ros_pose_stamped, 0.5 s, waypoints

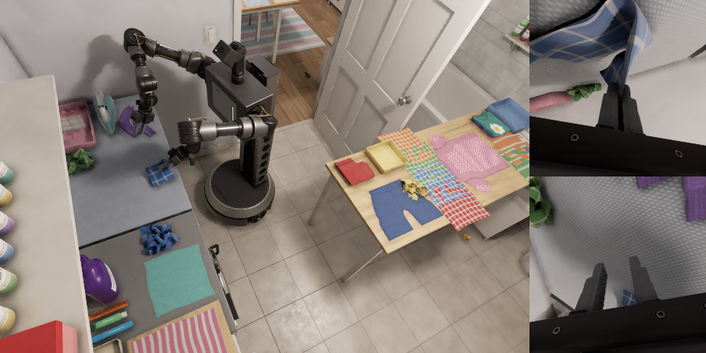R 539 -236 955, 52 8 -85, -84 -14 -53, 30. L 543 15 922, 83 -25 -50, 50 75 44, 2. Base. Camera 796 997 2238, -41 -39 -83, -78 62 9
right_pose: {position: {x: 0.5390, y: -0.2362, z: 0.9550}, orientation: {x: -0.732, y: 0.624, z: -0.180, w: 0.207}}
right_gripper: {position: 0.0295}
left_pose: {position: {x: 0.5427, y: 0.0154, z: 0.9215}, orientation: {x: 0.350, y: 0.792, z: 0.059, w: 0.496}}
left_gripper: {position: 0.0024}
base: {forward: 0.0000, left: 0.0000, turn_left: 0.000}

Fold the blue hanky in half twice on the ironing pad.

right_pose: {position: {x: 0.5390, y: -0.2360, z: 0.9550}, orientation: {x: -0.732, y: 0.624, z: -0.180, w: 0.207}}
left_pose: {position: {x: 0.5393, y: 0.0054, z: 0.9188}, orientation: {x: 0.401, y: 0.773, z: 0.090, w: 0.483}}
left_gripper: {position: 0.0037}
base: {forward: -0.0002, left: 0.0000, turn_left: 0.000}
